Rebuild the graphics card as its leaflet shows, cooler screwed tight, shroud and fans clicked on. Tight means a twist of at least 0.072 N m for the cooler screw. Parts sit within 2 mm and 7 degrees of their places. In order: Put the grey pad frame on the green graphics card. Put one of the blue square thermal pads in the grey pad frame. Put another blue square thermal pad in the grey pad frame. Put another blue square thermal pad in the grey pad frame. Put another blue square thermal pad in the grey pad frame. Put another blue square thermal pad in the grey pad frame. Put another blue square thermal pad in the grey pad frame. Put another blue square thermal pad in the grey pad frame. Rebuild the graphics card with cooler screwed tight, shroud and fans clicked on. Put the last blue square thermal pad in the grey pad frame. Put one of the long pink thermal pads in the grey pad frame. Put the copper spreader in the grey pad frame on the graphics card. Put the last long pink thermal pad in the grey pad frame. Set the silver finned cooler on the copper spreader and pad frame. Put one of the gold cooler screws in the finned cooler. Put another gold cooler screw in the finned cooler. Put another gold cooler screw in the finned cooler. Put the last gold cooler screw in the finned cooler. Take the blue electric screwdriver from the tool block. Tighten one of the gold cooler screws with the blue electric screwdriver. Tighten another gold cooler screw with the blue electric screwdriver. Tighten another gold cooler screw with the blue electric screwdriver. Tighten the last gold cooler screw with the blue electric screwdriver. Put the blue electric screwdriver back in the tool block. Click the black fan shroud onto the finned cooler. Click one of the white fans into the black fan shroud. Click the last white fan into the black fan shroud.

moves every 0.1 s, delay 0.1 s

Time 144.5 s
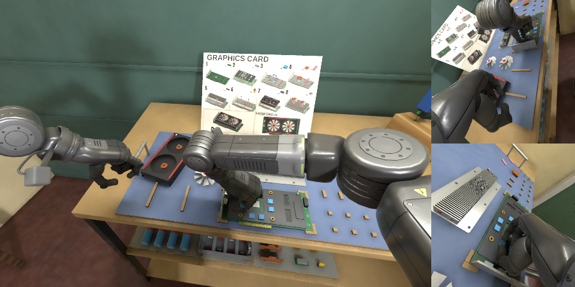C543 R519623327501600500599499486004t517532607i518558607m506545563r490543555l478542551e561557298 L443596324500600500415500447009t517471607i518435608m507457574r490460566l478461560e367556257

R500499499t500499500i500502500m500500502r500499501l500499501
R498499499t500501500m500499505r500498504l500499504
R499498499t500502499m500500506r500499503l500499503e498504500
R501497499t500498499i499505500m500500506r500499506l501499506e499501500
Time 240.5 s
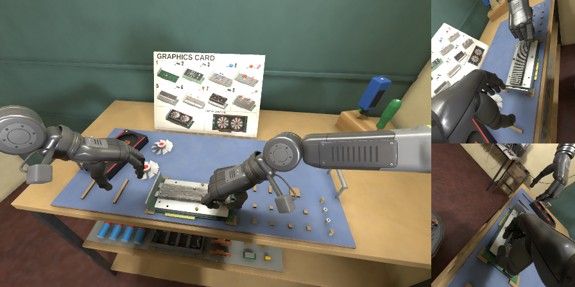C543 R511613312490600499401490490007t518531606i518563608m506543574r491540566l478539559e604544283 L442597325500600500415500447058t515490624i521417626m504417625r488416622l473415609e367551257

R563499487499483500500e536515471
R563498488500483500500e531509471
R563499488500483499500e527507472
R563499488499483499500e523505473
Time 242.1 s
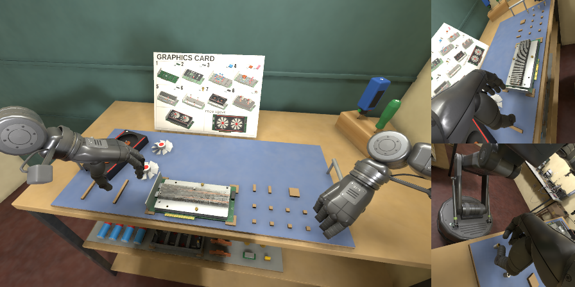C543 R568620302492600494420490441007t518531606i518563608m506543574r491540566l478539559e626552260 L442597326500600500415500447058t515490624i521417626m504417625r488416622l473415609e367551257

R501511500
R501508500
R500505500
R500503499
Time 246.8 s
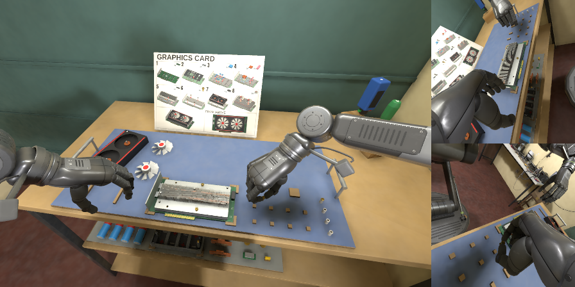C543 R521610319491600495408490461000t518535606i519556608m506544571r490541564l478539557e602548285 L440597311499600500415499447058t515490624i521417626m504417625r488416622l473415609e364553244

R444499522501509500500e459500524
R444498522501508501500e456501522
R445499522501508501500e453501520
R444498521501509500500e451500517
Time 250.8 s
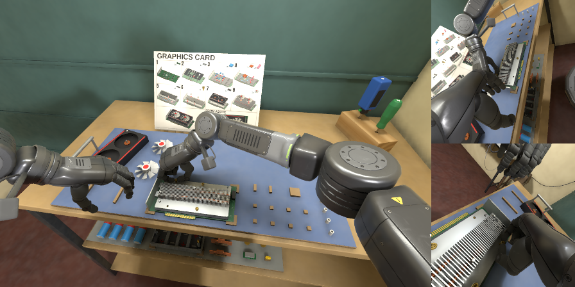C543 R468621339490600498401490489000t518535606i519556608m506544571r490541564l478539557e555564298 L440596310499600500415499447058t515490624i521417626m504417625r488416622l473415609e365553244

Ri500499500
hold
Rt500499500i500501500
Rt500498500
Rt500497500i500502499
Rt500497500i500503499
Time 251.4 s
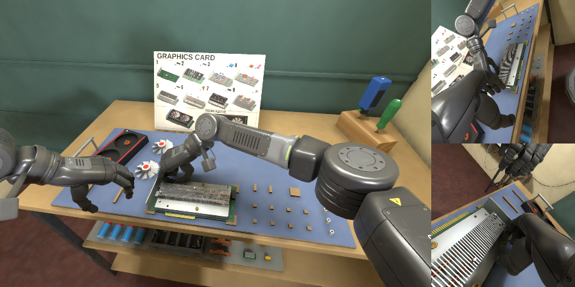C543 R467621339491600498401490489002t518533606i519557608m506544571r490541564l478539557e555564298 L440596310499600500415499447058t515490624i521417626m504417625r488416622l473415609e365553244

hold
hold
hold
R500496499
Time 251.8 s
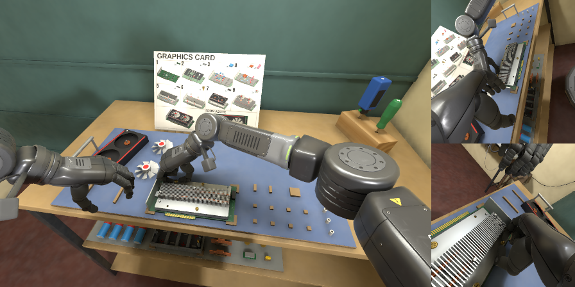C543 R468621339490600498401490489006t518531606i519560607m506544571r490541564l478539557e555564298 L440596310499600500415499447058t515490624i521417626m504417625r488416622l473415609e365553244

R500492499
R500488499t500501500i499502500m500500501r500500501l500500501
R501486499m500500502r500500502
R501489499l500500502
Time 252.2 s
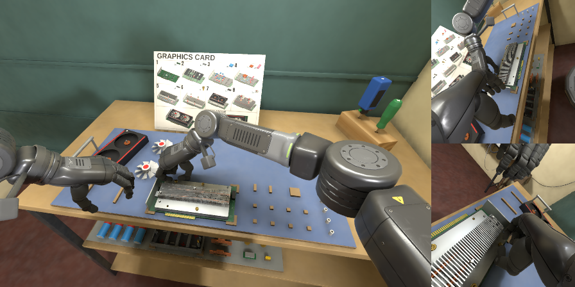C543 R467617339490600498401490489006t518532606i518562608m506544572r490540565l478539558e555562298 L440596310499600500415499447058t515490624i521417626m504417625r488416622l473415609e365553244

Rm500500502l501500501
Rl501500501
hold
Rm500500501
R504496498500499500500t500499500i500501500 L501497499
R508490497500498500500 L501495499
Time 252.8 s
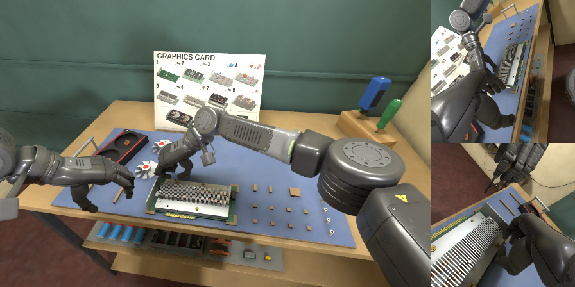C543 R468616339491600498401490488006t518532606i518562608m506544574r490541566l479539559e555561298 L440596310499600500415499447058t515490624i521417626m504417625r488416622l473415609e365553244

R519487496500495500500 L501489500
R533491495500493500500e525495499 L502482500
R546496493500490500500e534498497 L503475505
R554498491500489500500e540500495 L503470511
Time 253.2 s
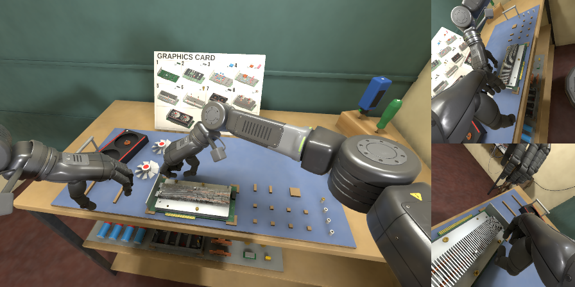C543 R477613338491600498402491482007t518531606i518563608m506544574r490541566l479539559e565560298 L441592311499600500415499447058t515490624i521417626m504417625r488416622l473415609e365552246

R558498490500488500500e541502493 L504471520
R561498490499487500500e540502490 L505477528
R561498490499486500500e536502489 L505486529
R562499490499486500500e535502488 L504494524
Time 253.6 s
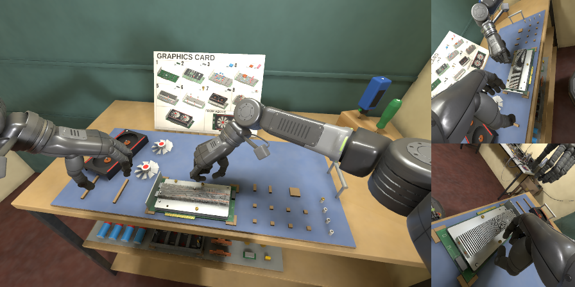C543 R499613334491600496407490465007t518531606i518563608m506544574r490541566l479539559e581560294 L442582320499600500415499447058t515490624i521417626m504417625r488416622l473415609e367549256

R560500489500487500500e533501487 L502498514e504494511
R561499489500487500500e531500486 L501499506
R561499489500487500500e528499486
R561500490499487499500e525499487
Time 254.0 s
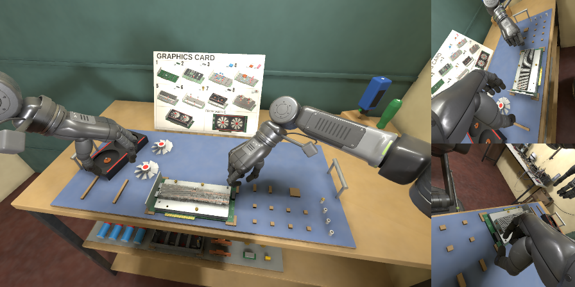C543 R526613330491600495416490447007t518531606i518563608m506544574r490541566l479539559e595561289 L442582325499600500415499447058t515490624i521417626m504417625r488416622l473415609e368548259

R560500490499487499500e523499487
R561500491499487499500e521498487
R561500491500487500500e519498487
R562500490500487500500e518497487
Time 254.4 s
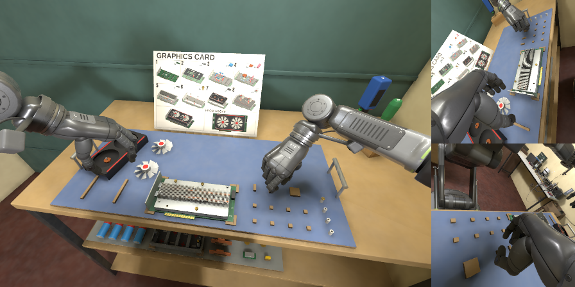C543 R547613327493600494425490435007t518531606i518563608m506544574r490541566l479539559e604559283 L442581325499600500415499447058t515490624i521417626m504417625r488416622l473415609e368547259

R557501490499488499500
R550504491499489499500
R536509494500491499500
R520514496
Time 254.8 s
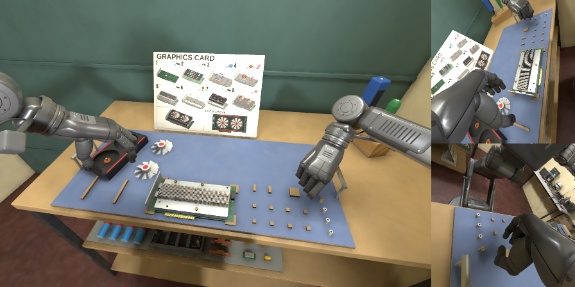C543 R570615324494600492437490423007t518531606i518563608m506544574r490541566l479539559e609560278 L442581325499600500415499447058t515490624i521417626m504417625r488416622l473415609e368548259

R507513498500498499500
hold
R500501499
hold
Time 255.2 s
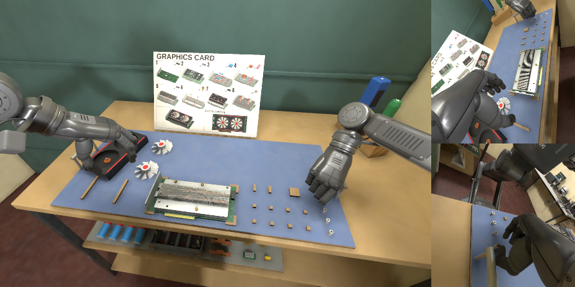C543 R572619323495600492438491422007t518531606i518563608m506544574r490541566l479539559e609562278 L442581325499600500415499447058t515490624i521417626m504417625r488416622l473415609e368548259

L501499499
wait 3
R499499499
hold
hold
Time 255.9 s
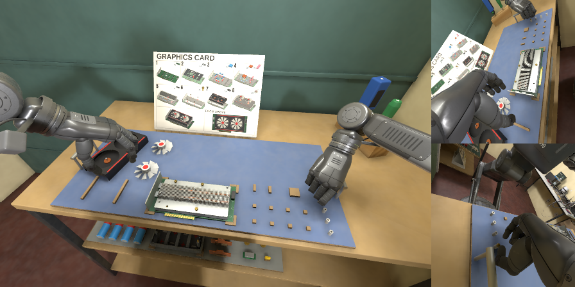C543 R571619323495600492438491422007t518531606i518563608m506544574r490541566l479539559e609562278 L442582325499600500415499447058t515490624i521417626m504417625r488416622l473415609e368548259

hold
R502505499
R502510499
R502511499
R501507500
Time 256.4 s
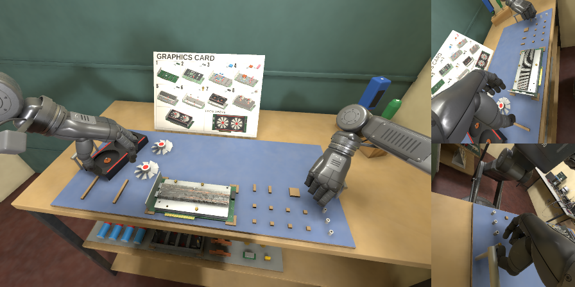C543 R572621323495600492438490422007t518531606i518563608m506544574r490541566l479539559e609563278 L442582325499600500415499447058t515490624i521417626m504417625r488416622l473415609e368548259

R500505499
R500503499
hold
hold
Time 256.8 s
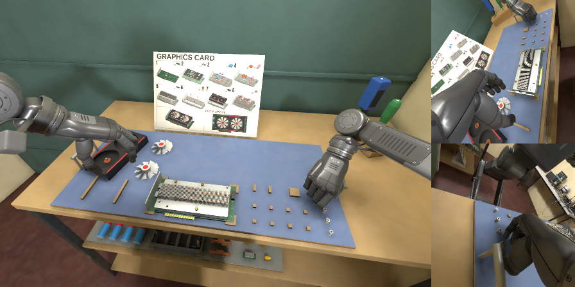C543 R572623323495600492438491422007t518531606i518563608m506544574r490541566l479539559e608564278 L442582325499600500415499447058t515490624i521417626m504417625r488416622l473415609e368548259

hold
Rt500505500i500495500
hold
Ri501495500
Ri501497500
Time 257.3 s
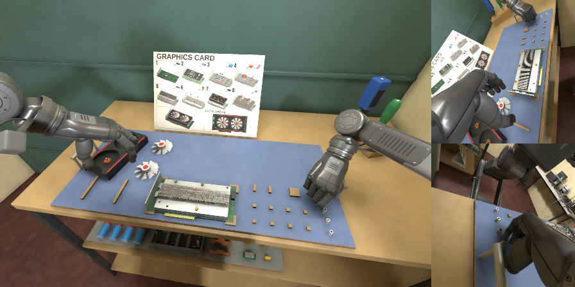C543 R572623323495600492438491422001t518535606i518558608m506544574r490541566l479539559e608564278 L442582325499600500415499447058t515490624i521417626m504417625r488416622l473415609e368548259

Rt500498500i500499500
Ri500500499m500500498r500500499l500500499
Rt500500499i500498499m500500497r500500498l500500498
Rr500500497
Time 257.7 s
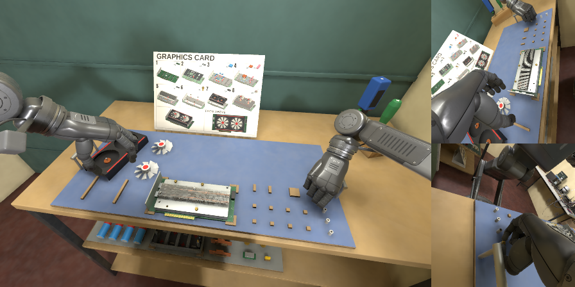C543 R572623323495600492438491422002t518534606i519557607m507544573r490541565l479539558e608564279 L442582325499600500415499447058t515490624i521417626m504417625r488416622l473415609e368548259

Rt500501500m500500498l500500498
hold
Rt500501500i500499500
hold
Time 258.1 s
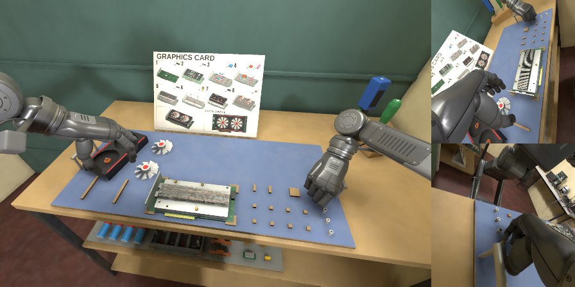C543 R572623323495600492438491422001t517534606i519556607m507544571r490540563l478539557e608564278 L442582325499600500415499447058t515490624i521417626m504417625r488416622l473415609e368548259

hold
R501498499
R501497499
R501495499e500495501
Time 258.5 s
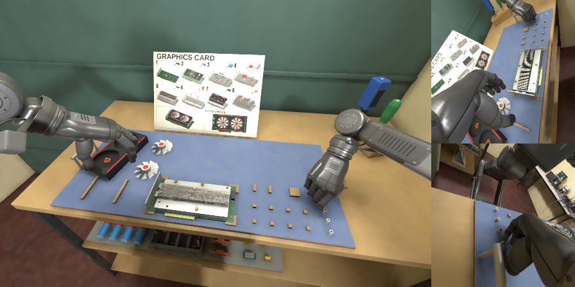C543 R572623323495600492438491422000t517535606i519556608m507544571r490540563l478539557e608564278 L442582325499600500415499447058t515490624i521417626m504417625r488416622l473415609e368548259

R500494499
R500492498
R501492498
R501491499
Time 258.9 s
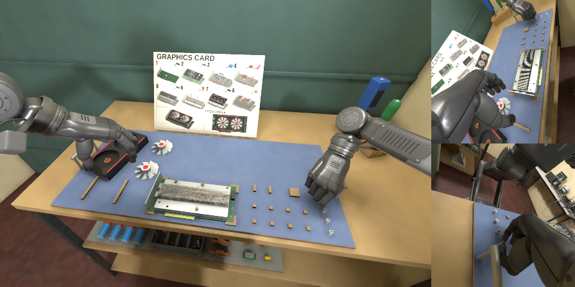C543 R572620323495600492438491422000t517535606i519556608m507544571r490540563l478539557e609562278 L442582325499600500415499447058t515490624i521417626m504417625r488416622l473415609e368548259

R500492499
R500494499
Rl501500501
hold
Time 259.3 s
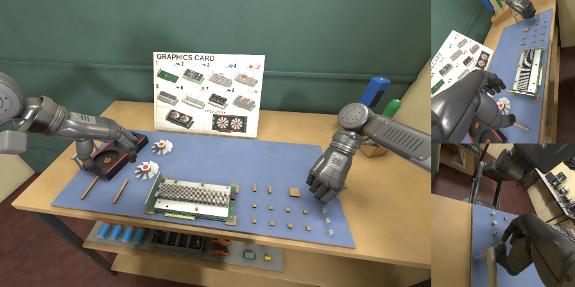C543 R572619323495600492438491422000t517535606i519556608m507544571r490540563l479539557e609561278 L442582325499600500415499447058t515490624i521417626m504417625r488416622l473415609e368548259

hold
R500493499
R497487499500501500500
R487484499500505500500
R474485499500509500500
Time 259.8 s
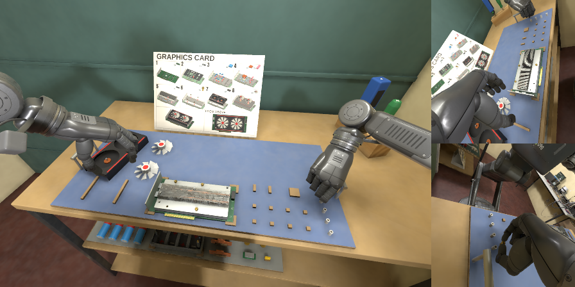C543 R570615323495600492436491424000t517535606i519556608m507544571r490540563l479539557e610560278 L442582325499600500415499447058t515490624i521417626m504417625r488416622l473415609e368548259

R459490498500512501500e498496503
R448495498500514501500e495498505
R443499497500516500500e493501506
R441499496500516500500e491503507
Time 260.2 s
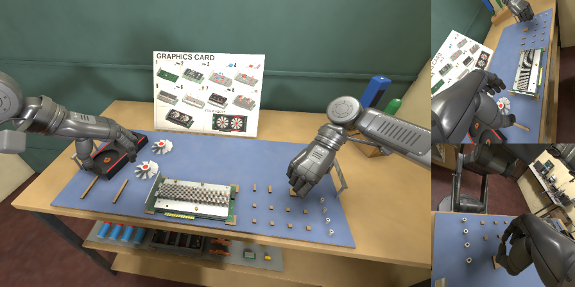C543 R551612323494600493423491437000t517535606i519556608m507544571r490540563l479539557e608559280 L442581325499600500415499447058t515490624i521417626m504417625r488416622l473415609e368548259

R441499496500517501500e490503508
R441499496500517501500e488502509
R442498496500517501500e486501510
R441498496501516501500e483499512
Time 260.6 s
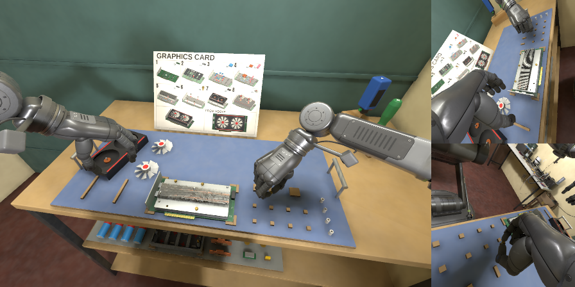C543 R527612321492600494411491456000t517535606i519556608m507544571r490540563l479539557e603560283 L442581325499600500415499447058t515490624i521417626m504417625r488416622l473415609e368548259

R442499497501516501500e480498513
R441499497501516501500e476497515
R441499497501517501500e474495515
R442499497501517501500e470492516
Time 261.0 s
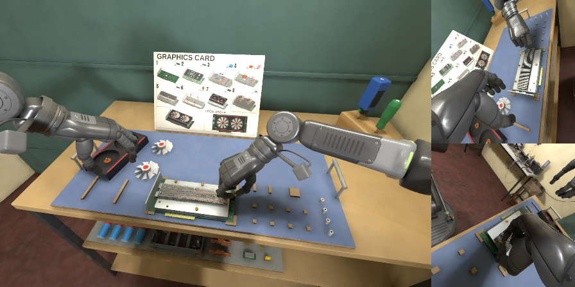C543 R501612321491600497403491479000t517535606i519556608m507544571r490540563l479539557e594558289 L442582325499600500415499447058t515490624i521417626m504417625r488416622l473415609e368548259

R441499498501517501500e466489516
R440499498500516500500e462486516
R441499497500516500500e456483516
R443500498501516500500e454481513
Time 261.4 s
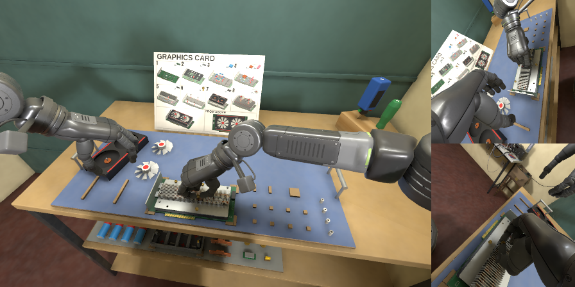C543 R480612320491600498400491498000t517535606i519556608m507544571r490540563l479539557e579553295 L442582325499600500415499447058t515490624i521417626m504417625r488416622l473415609e368548259

R451503498501514501500e457482509
R462508498501512501500e463488506
R479511498
R492512499501504500500
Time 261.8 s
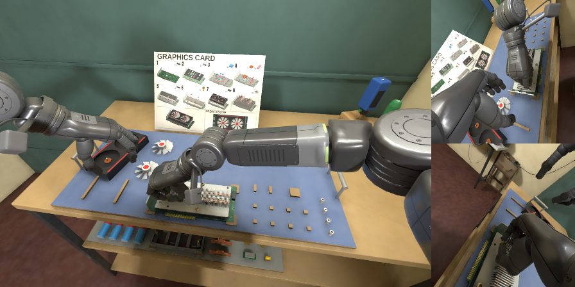C543 R464615319491600500401491513000t517535606i519556608m507544571r490540563l479539557e566548298 L443582325499600500415499447058t515490624i521417626m504417625r488416622l473415609e369548259

R500507500
hold
R500499499501500501500
R500499499
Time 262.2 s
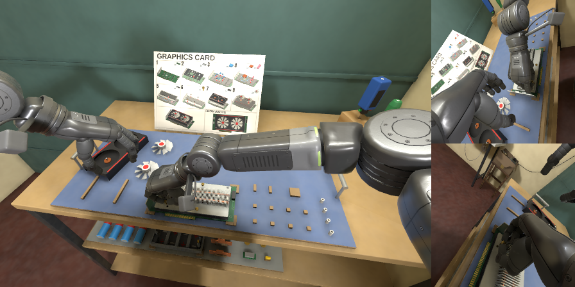C543 R464617320490600501402490515000t517535606i519556608m507544571r490540563l479539557e565548298 L442581325499600500415499447058t515490624i521417626m504417625r488416622l473415609e368547259

hold
hold
R502501499
R502503499
R502504499
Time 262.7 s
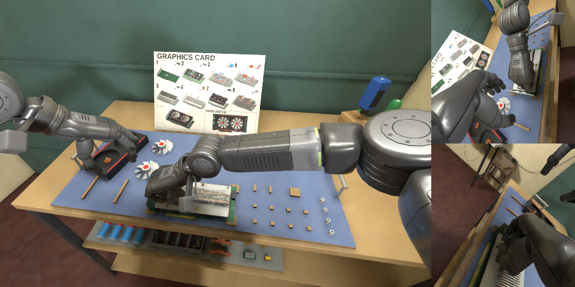C543 R464618320490599501402490515000t517535606i519556608m507544571r490540563l479539557e565549298 L442582325499600500415499447058t515490624i521417626m504417625r488416622l473415609e368548259

R501503499
R501502499
R501502499
hold
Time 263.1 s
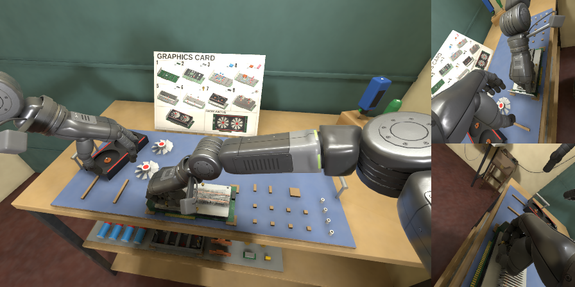C543 R464619320490599501402490515000t517535606i519556608m507544571r490540563l479539557e565550298 L442582325499600500415499447058t515490624i521417626m504417625r488416622l473415609e368548259

hold
Rt500501500
hold
hold
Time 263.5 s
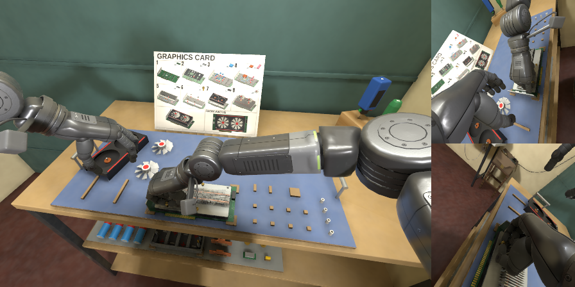C543 R464620320490599501402490515000t517535606i519556608m507544571r490540563l479539557e565550298 L442582325499600500415499447058t515490624i521417626m504417625r488416622l473415609e368548259

hold
R501499499
R501500499
R501502499
R501503499
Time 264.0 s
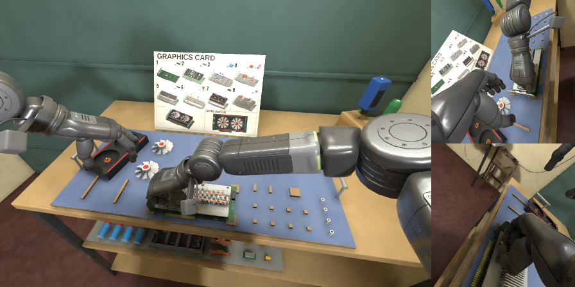C543 R464620320490599501402490515000t517535606i519556608m507544571r490540563l479539557e565550298 L442582325499600500415499447058t515490624i521417626m504417625r488416622l473415609e368548259

R501503499
hold
hold
hold
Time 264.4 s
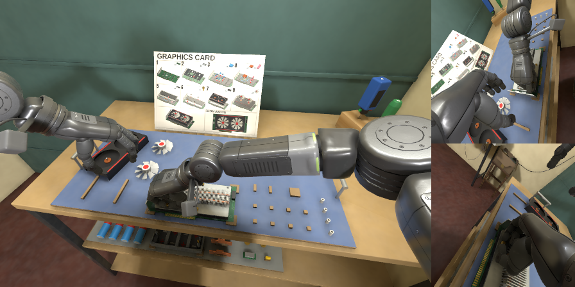C543 R464621320490599501402490515000t517535606i519556608m507544571r490540563l479539557e565551298 L442582325499600500415499447058t515490624i521417626m504417625r488416622l473415609e368548259

Rt500499500i500501500
Rt500498500i500502500
Rt500497500i500502500
Rt500497500i500503500
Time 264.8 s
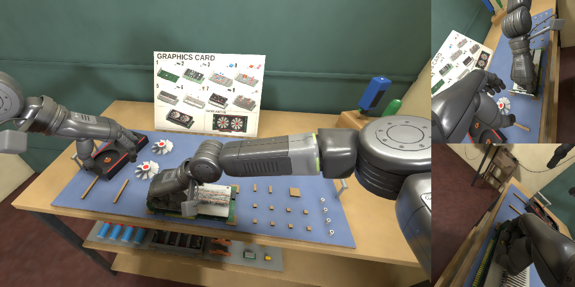C543 R464621320490599501402490515004t517532606i519558608m507544571r490540563l479539557e565551298 L442582325499600500415499447058t515490624i521417626m504417625r488416622l473415609e368548259

Rt500499500i499504500m500500502r500500502l500500501
Rl500500502
R501498499m500500502r500500502
R501496499m500500502r500500502
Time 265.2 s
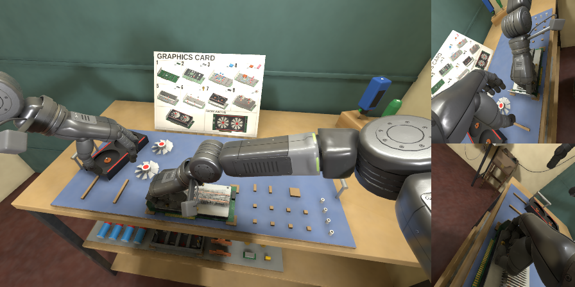C543 R464621320490599501402490515006t517532606i518561608m507544573r490540565l479539559e565551298 L442582325499600500415499447058t515490624i521417626m504417625r488416622l473415609e368548259

R501492499
R500488499
R501486499
R501490499
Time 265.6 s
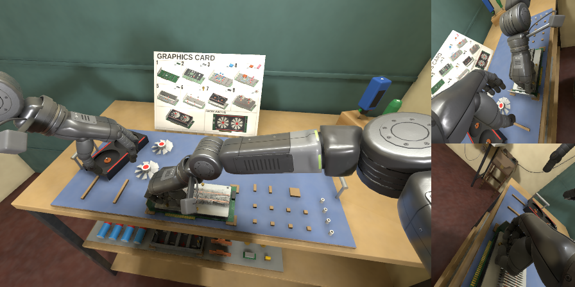C543 R465617320490599501402490515006t517532606i518562608m507544574r490540566l479539559e566549298 L442582325499600500415499447058t515490624i521417626m504417625r488416622l473415609e368548259

hold
hold
hold
R500495499
R501489499e499492500
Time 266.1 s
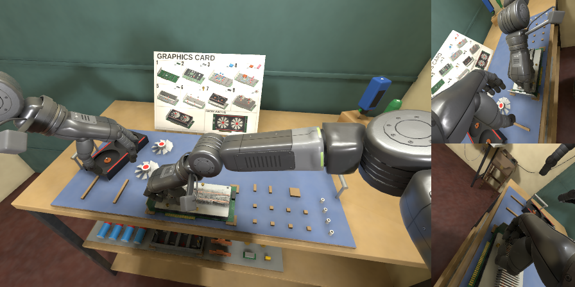C543 R464616320490599501402490515006t517532606i518562608m507544574r490540566l479539559e566549298 L442582325499600500415499447058t515490624i521417626m504417625r488416622l473415609e368548259

R503479499500501500500e501484499
R507471499500502499500
R517461499500506499500
R529457500500510499500
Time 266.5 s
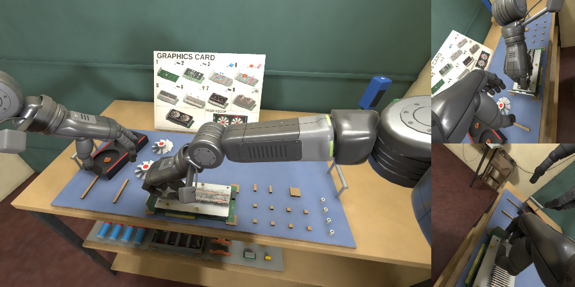C543 R467606319491600501402491518006t517532606i518562608m507544574r490540566l479539559e569540297 L442581325499600500415499447058t515490624i521417626m504417625r488416622l473415609e368547259

R543461501500512499500e535462484
R554470501499513498500e541468480
R561481502499514498500e547476477
R564489502499514498500e548484474
